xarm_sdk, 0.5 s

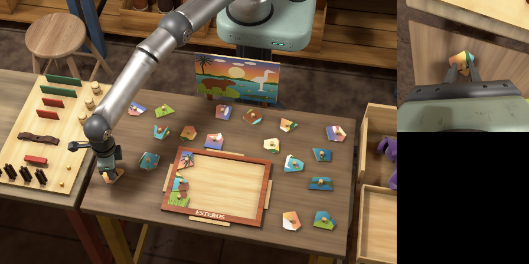R 703 -307 22, 0 0 -100, -94 -34 0, 28. Base. Camera 1502 222 1480, -55 -17 -81, -22 97 -5
arm.set_servo_cartesian([703.4, -307.3, 22.3, -179.9, -0.1, -69.9])
arm.set_gripper_position(215)
base.move(0.0, 0.0, 0.0)

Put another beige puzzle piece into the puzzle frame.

arm.set_servo_cartesian([703.2, -307.5, 21.8, -179.8, -0.2, -69.9])
arm.set_gripper_position(169)
base.move(0.0, 0.2, 0.0)
